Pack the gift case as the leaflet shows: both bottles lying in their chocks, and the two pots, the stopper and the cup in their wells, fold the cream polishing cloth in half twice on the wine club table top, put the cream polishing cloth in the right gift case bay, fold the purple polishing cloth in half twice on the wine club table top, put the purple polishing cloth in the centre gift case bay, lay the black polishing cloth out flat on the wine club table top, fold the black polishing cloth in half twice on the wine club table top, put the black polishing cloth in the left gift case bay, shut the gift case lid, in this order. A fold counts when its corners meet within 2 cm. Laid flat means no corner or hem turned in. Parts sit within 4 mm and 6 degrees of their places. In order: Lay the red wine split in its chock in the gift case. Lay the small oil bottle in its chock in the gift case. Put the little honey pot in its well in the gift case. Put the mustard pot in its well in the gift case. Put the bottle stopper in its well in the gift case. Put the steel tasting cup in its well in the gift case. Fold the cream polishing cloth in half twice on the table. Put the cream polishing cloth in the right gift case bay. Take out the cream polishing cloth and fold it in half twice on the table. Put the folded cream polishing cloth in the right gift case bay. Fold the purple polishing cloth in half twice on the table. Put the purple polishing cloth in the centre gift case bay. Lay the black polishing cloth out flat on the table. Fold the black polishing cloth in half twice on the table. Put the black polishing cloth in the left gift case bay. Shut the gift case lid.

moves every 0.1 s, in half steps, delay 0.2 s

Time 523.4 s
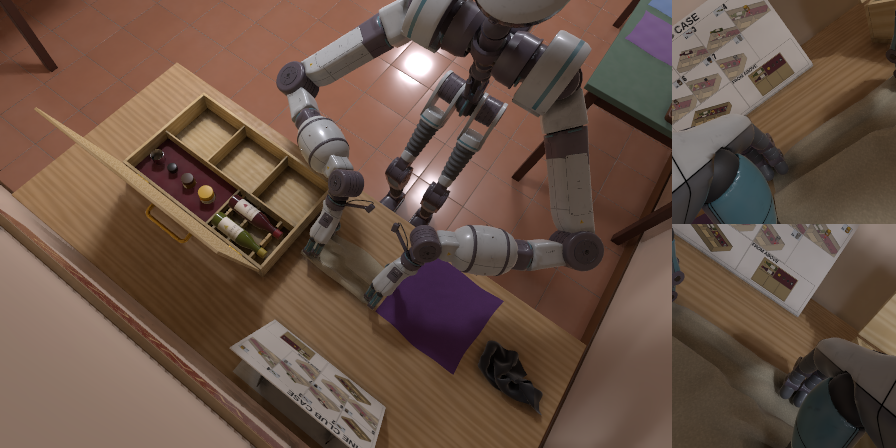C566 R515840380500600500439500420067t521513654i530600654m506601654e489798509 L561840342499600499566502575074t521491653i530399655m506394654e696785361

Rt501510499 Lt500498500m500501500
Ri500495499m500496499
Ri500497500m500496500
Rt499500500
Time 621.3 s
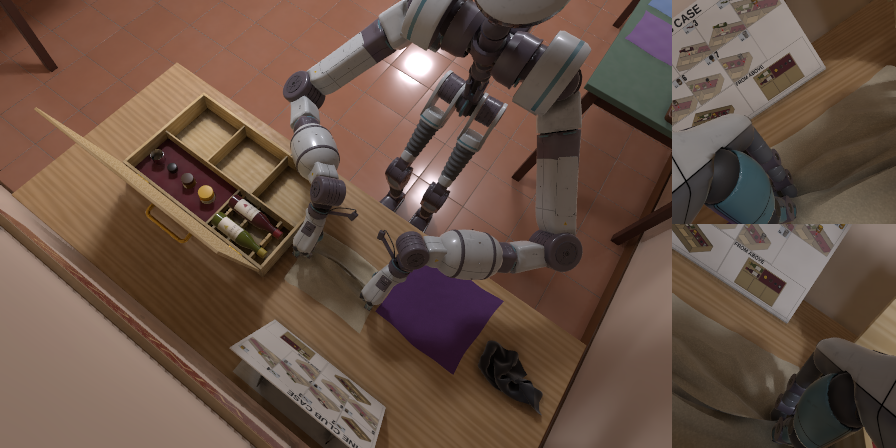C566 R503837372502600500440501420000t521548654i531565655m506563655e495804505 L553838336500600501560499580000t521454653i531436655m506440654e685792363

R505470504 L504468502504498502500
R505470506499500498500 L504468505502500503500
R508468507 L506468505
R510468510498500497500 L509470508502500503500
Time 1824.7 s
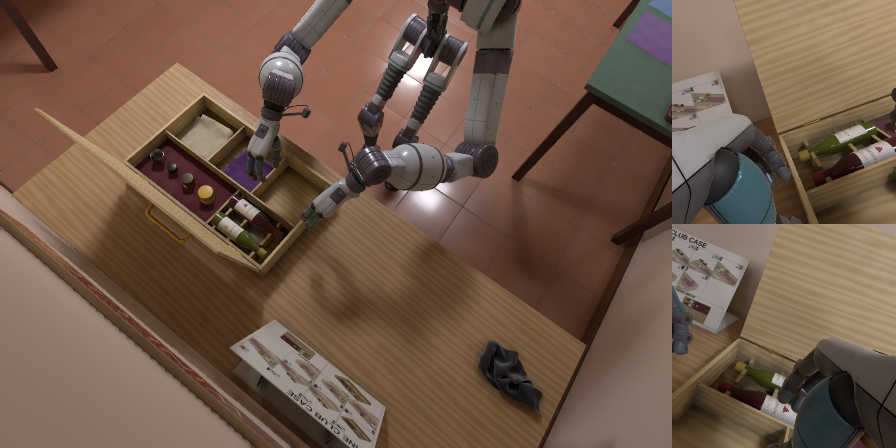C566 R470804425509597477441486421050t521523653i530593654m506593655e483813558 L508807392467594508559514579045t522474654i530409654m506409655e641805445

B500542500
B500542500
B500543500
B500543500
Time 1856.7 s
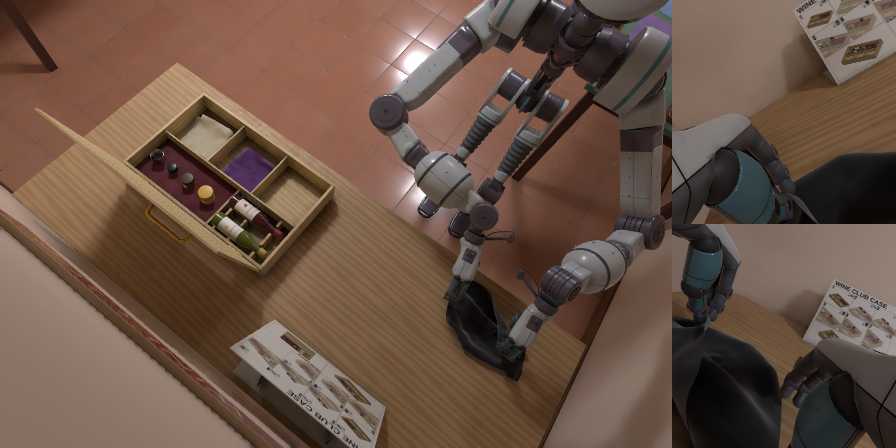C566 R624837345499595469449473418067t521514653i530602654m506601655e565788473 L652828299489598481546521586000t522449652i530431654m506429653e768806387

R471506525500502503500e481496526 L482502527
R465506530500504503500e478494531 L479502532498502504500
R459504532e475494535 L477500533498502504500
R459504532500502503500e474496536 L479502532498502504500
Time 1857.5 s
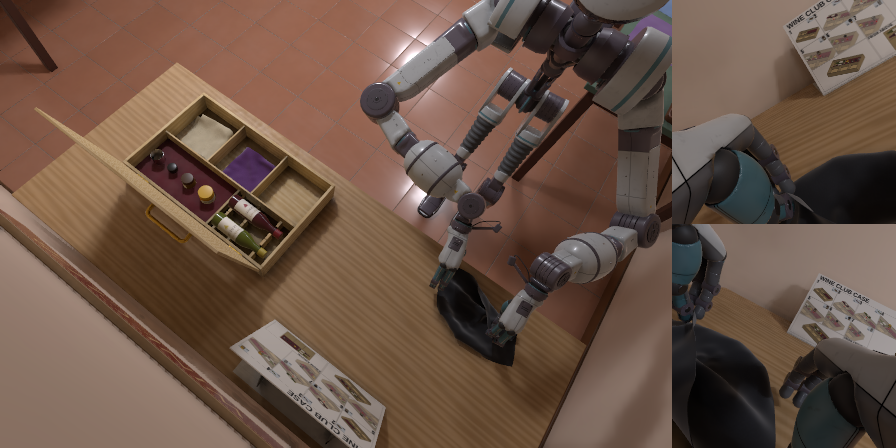C566 R613837355496595469447472420066t521515653i530602654m506601655e557787483 L645828310485597479547525584000t522449652i530431654m506429653e768810390

R459506532500504503500e478494538 L478502535498502504500
R458506530e478490535 L478504535498502504500
R459506532500502503500e478490538 L477504533498502504500
R459506532500502503500e480492541 L477502533498502504500
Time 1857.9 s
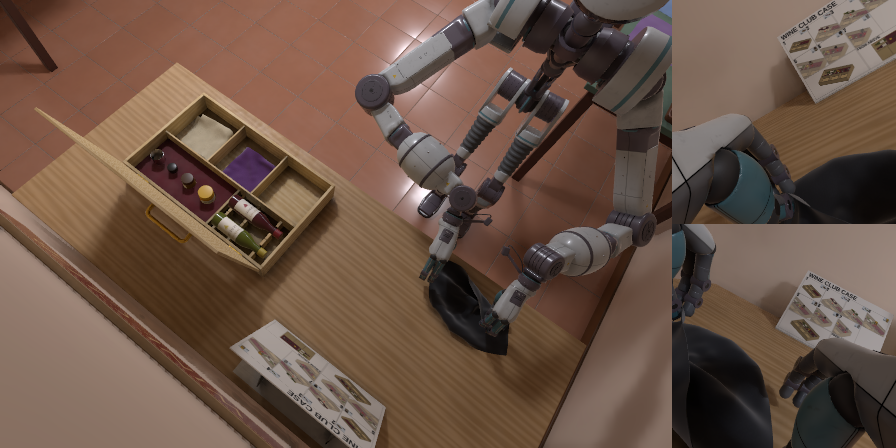C566 R605837361493595469446470421065t522516654i530602654m506601655e553786490 L641828317482596478548528583000t522449652i530431654m506429653e767812393

R458504535500502503500t497496500e482492540 L477502536498502504500
R458504535500502503500e483492542 L477502536497504502500
R462504532500502503500t497496499e483494539 L478502538497504502500
R462504532500502503500e485492538 L479500537
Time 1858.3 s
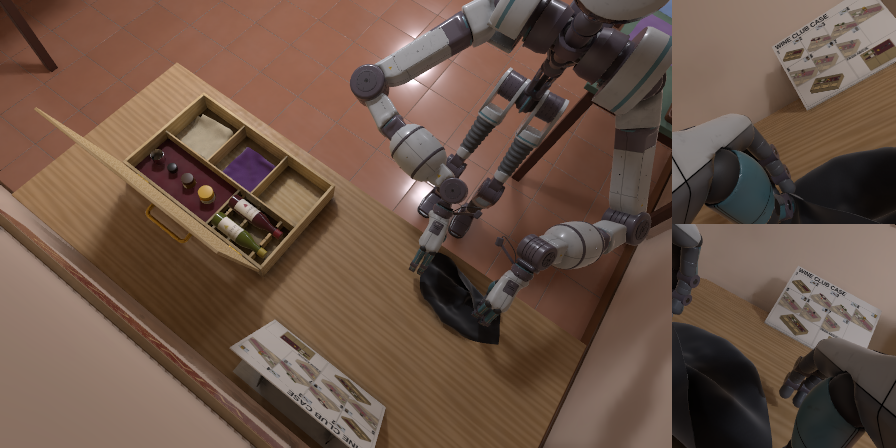C566 R597837367492595469445470422066t522515654i530602654m506601655e549783498 L636828324479595476548531582000t522449652i530431654m506429653e765815396

R463504531500502503500e485492538 L479504539500502503500
R463502531498502504500e485490538 L479502539498504504500
R466502532500502503500t498499500 L479504539498504504500
R468502530501502504500 L481502538498504504500
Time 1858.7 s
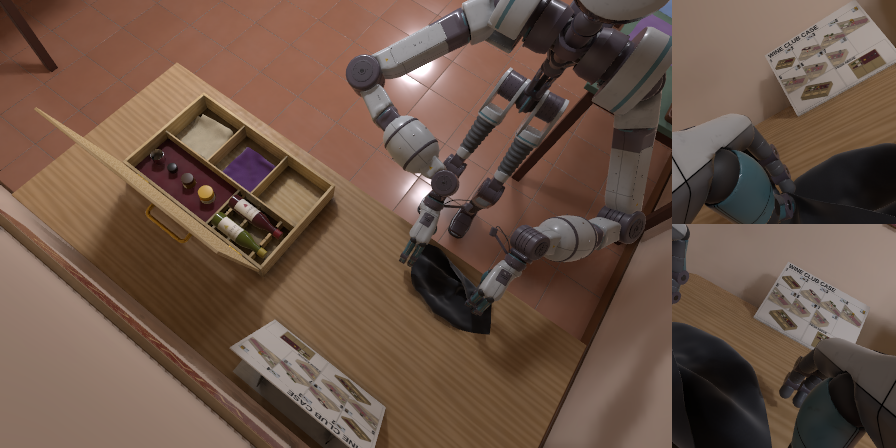C566 R589836374490594469444469423068t521513653i530602654m506601655e545782506 L631829332477594475549533580000t522449652i530431654m506429653e764818399

R466502532 L481502538498502504500
R466504532500502503500t499500500 L482504540498504504500
R464504533500504503500e489488540 L480504541497504502500
R463504531e488484538 L481504538497504502500
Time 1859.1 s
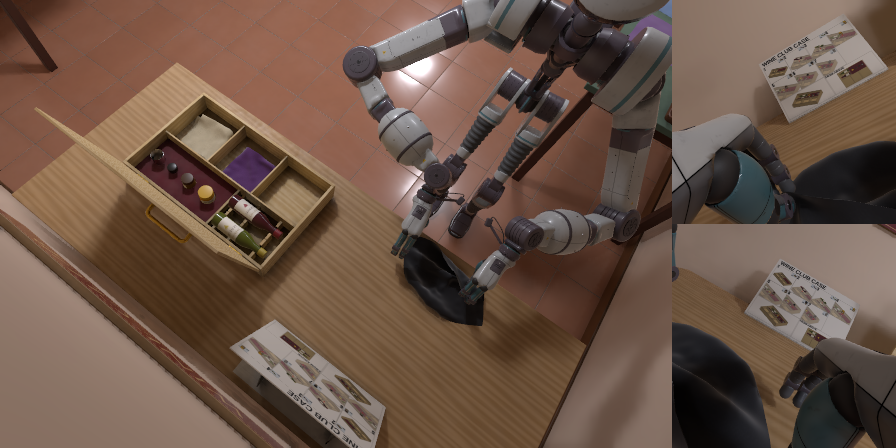C566 R583836380488594469444468424067t520514653i530602654m506601655e542780514 L627829340474593474550536579000t522449652i530431654m506429653e763822402

R463502531500502503500t499499500e488486538 L481504538498502504500
R468502530500502503500e491490539 L483506539498502504500
R475502530e493492535 L488504538496502505500
R479502529498500504500e494490533 L494502536496502505500
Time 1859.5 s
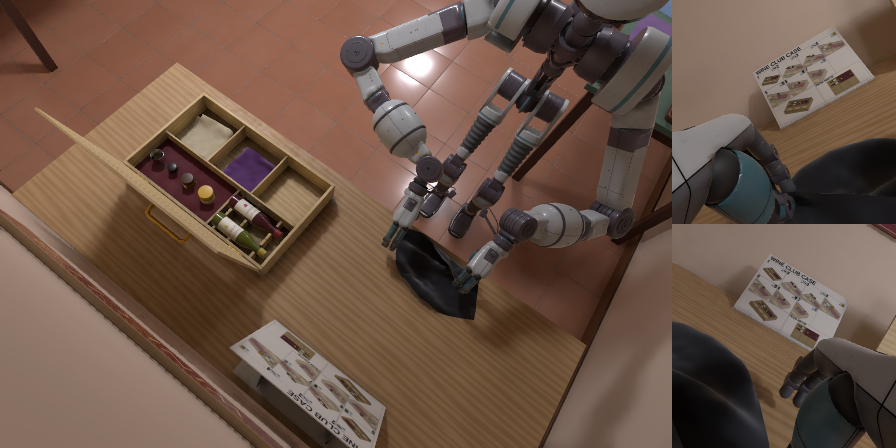C566 R576836387486594469443467425065t521516653i530602654m506601655e540777522 L623830348471592473551539577000t522449652i530431654m506429653e761825406

R490502527 L502506533496500505500
R496502525 L506504530497500507500
R503502525498500501500t499498500 L509508530497500507500e523510525
R506500525 L511504529496500508500e524510527
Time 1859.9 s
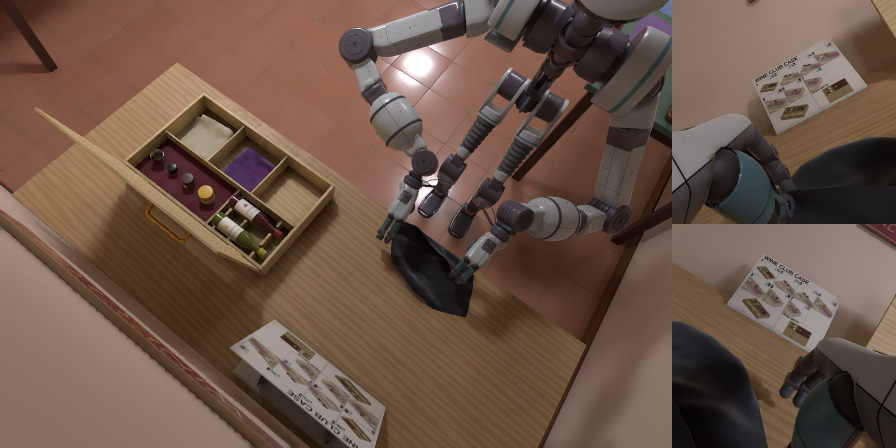C566 R572836392484593468443465426065t521516653i530602654m506601655e539775528 L623830355467590471550543575000t522449652i530431654m506429653e762828411

R504502527497502502500t499497501 L512504531496500508500e522510531
R505502524 L512504531497498507500e520512532
R502502520t499496501 L507502524496498505500
R500504514t499496500 L504504517498500504500
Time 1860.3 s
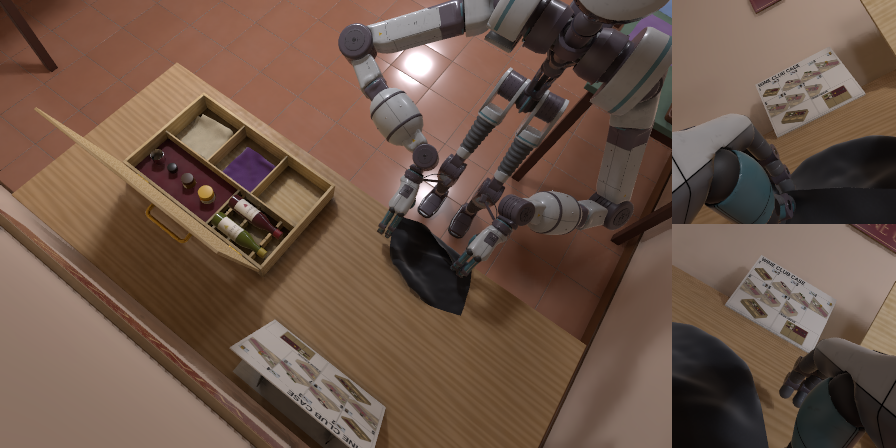C566 R573836397483593466443463427064t521517653i530602654m506601655e538775533 L625831362462587469548547574000t522449652i530431654m506429653e767830417

L503502508
Rt499496499
Rt499495499
hold
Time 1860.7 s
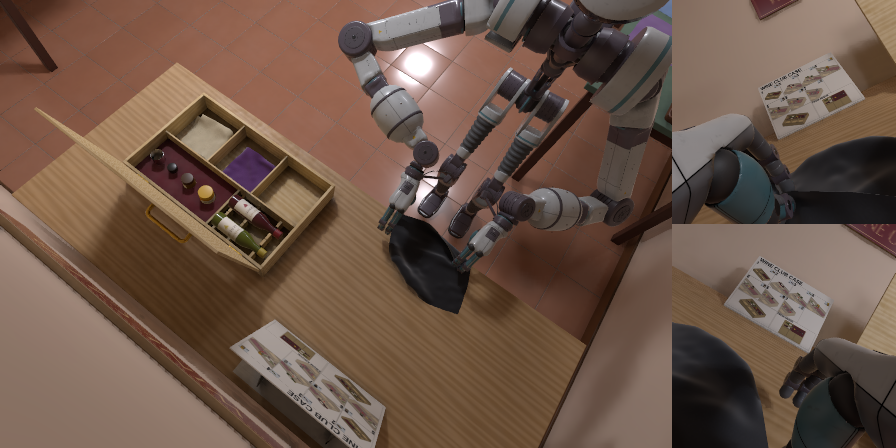C566 R574836400483593466443463427065t522516654i530602654m506601655e538775536 L626831365461586467546549574000t522449652i530431654m506429653e769831421

hold
R502494499t499495500
R499484496
R497474490t499498500
R498472484499498498500t500502500
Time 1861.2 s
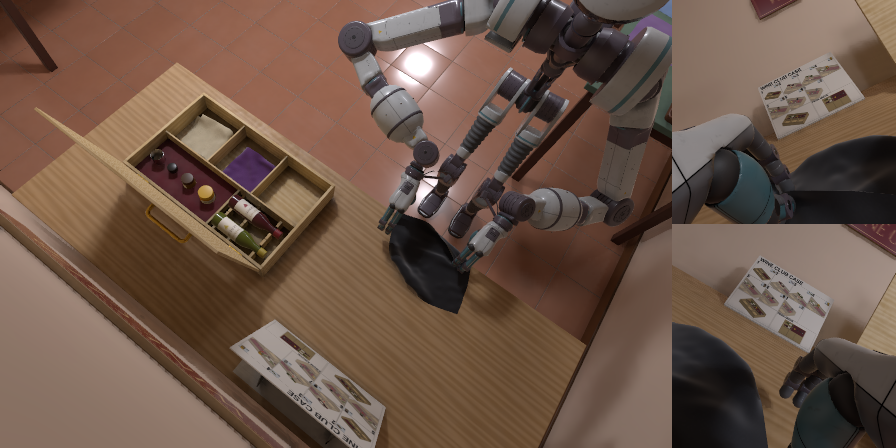C566 R574835400483593467443463427069t521512653i530602654m506601655e538775535 L626831365461586467546549574000t522449652i530431654m506429653e769831421

R501478474501498494500t501503500
R500486466501500492500t501503500e496490473
R501490463500500490500
R500494466500500490500
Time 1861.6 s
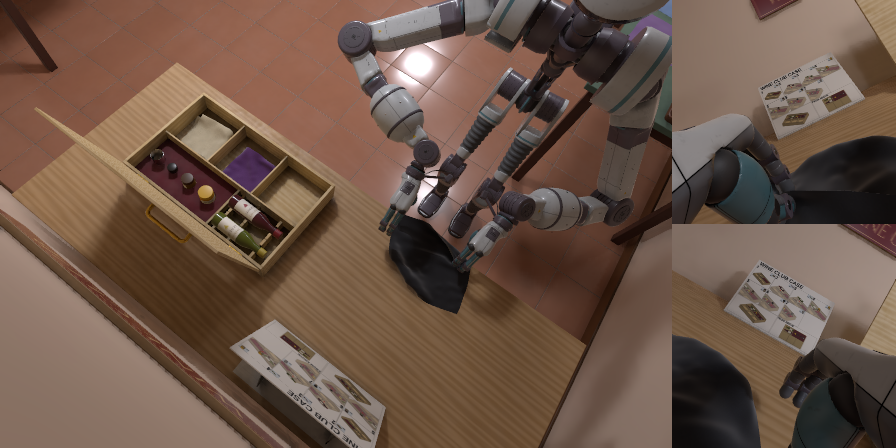C566 R574831396486593467442465426068t521513653i530602654m506601655e538773534 L626831365461586467546549574000t522449652i530431654m506429653e769831421

R501508477501498492500
R501520487
R499524496
R499516496
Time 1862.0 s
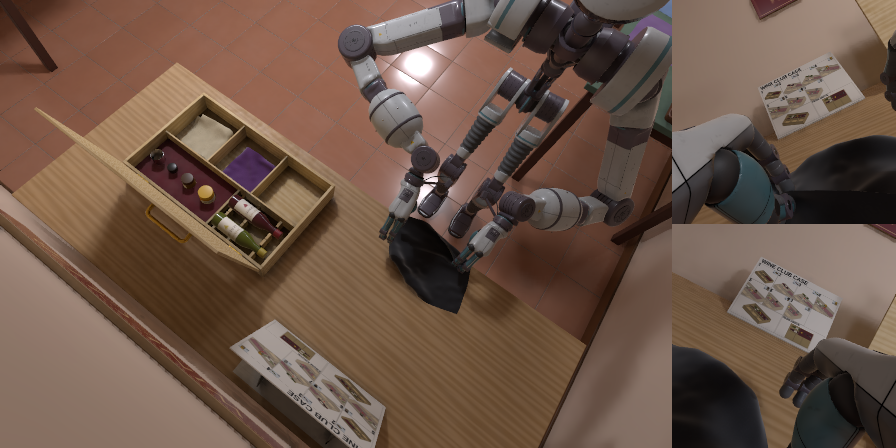C566 R574831390492594467441469426067t521514653i530602654m506601655e538773528 L626831365461586467546549574000t522449652i530431654m506429653e769831421

R500508497
hold
hold
hold
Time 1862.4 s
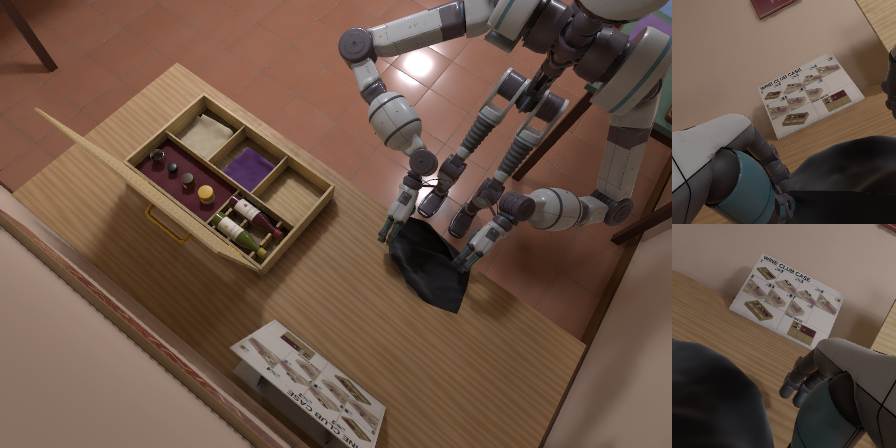C566 R574834389492594467441469426067t521514653i530602654m506601655e538775528 L626831365461586467546549574000t522449652i530431654m506429653e769831421

R498504501
R500512500
R500518500
R500518500
R498514501
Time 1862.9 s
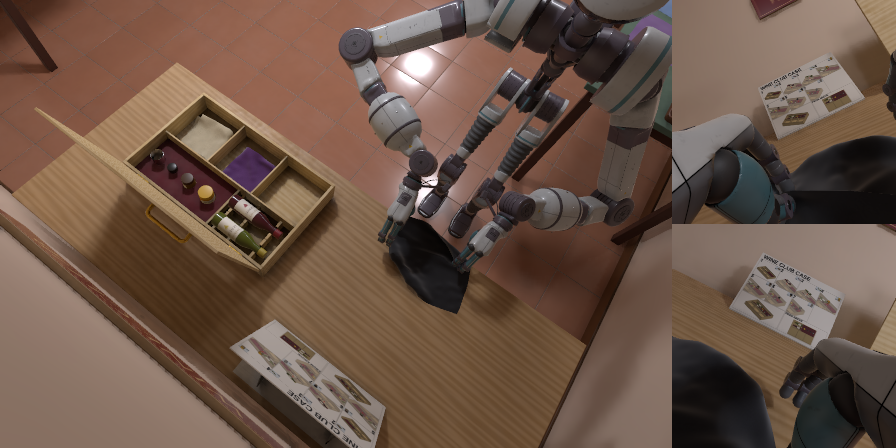C566 R574835389492594467441469426067t521514653i530602654m506601655e539775528 L626831365461586467546549574000t522449652i530431654m506429653e769831421

R500510500
R500508500
R499504498t499499501
hold
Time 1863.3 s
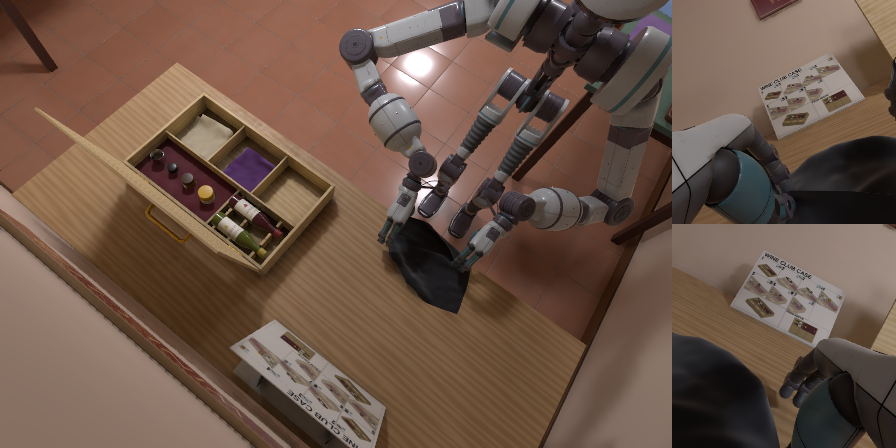C566 R574837389492594467441469426065t522516653i530602654m506601655e539776528 L626831365461586467546549574000t522449652i530431654m506429653e769831421

hold
R500504500
hold
R499502498t500498500
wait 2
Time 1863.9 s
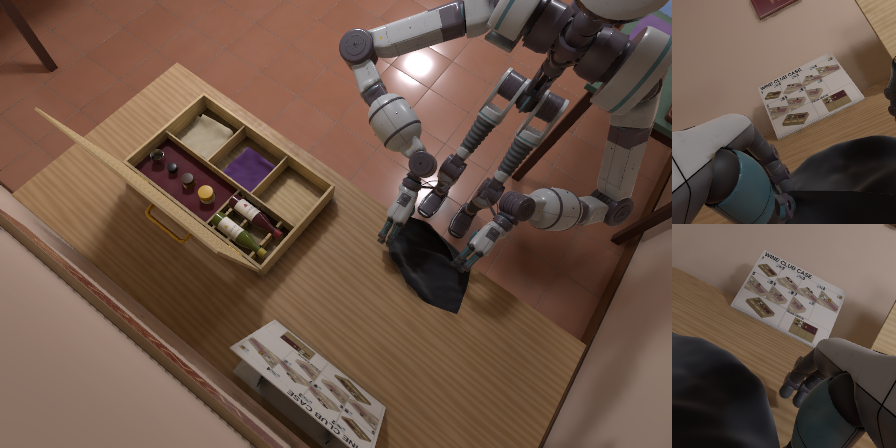C566 R574837389492594468441470425065t521516654i530602654m506601655e539776528 L626831365461586467546549574000t522449652i530431654m506429653e769831421

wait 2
R501504504
R503504508
R506502513
R508502514t499497500
R507504517
